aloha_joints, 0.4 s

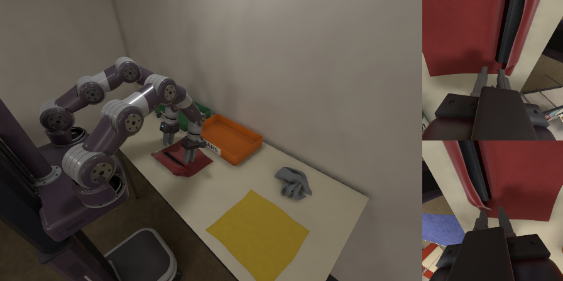R joints -12 59 9 79 5 52 -82, 452 -92 61, -33 0 -94, 94 0 -33, 27. L joints -11 65 -4 88 5 51 -82, 450 97 62, -33 0 -94, -94 -1 33, 24. Torso joints 806. Base. Camera 46 -713 760, 53 58 -62, 73 -69 -3
[-0.198, 1.129, -0.074, 1.531, 0.083, 0.889, -1.430, 0.26, -0.205, 1.021, 0.159, 1.381, 0.088, 0.910, -1.434, 0.29, 0.806, 0.000, 0.000, 0.000]

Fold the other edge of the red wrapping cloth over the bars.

[-0.190, 1.134, -0.089, 1.484, 0.057, 0.800, -1.418, 0.30, -0.201, 1.036, 0.132, 1.330, 0.049, 0.838, -1.408, 0.29, 0.807, 0.000, 0.000, 0.000]
